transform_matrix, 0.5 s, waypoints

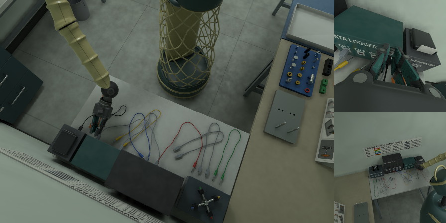R 626 -823 122, 62 -61 -50, -70 -71 0, 15. Base. Camera 983 -580 1175, -30 13 -95, 34 94 2
matrix: 0.353 -0.703 0.617 0.626 -0.352 -0.711 -0.609 -0.823 0.867 -0.003 -0.498 0.122; gripper: 0.015
base: 0.000 0.000 0.000

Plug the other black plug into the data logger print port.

matrix: 0.353 -0.703 0.617 0.627 -0.352 -0.711 -0.609 -0.827 0.867 -0.002 -0.498 0.118; gripper: 0.007
